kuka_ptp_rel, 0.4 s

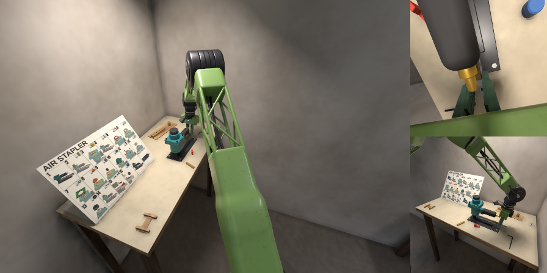R joints 9 52 80 5 55 31, 966 -131 32, -10 9 -99, 68 73 0, 15. Torso joints 588. Base. Head -23 35. Camera 21 160 707, 75 -32 -57, -39 -92 0

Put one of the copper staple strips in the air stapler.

PTP_REL {A1 -0.01, A2 -1.26, A3 -0.39, A4 -0.10, A5 1.62, A6 0.19}
GRIP(15.0)
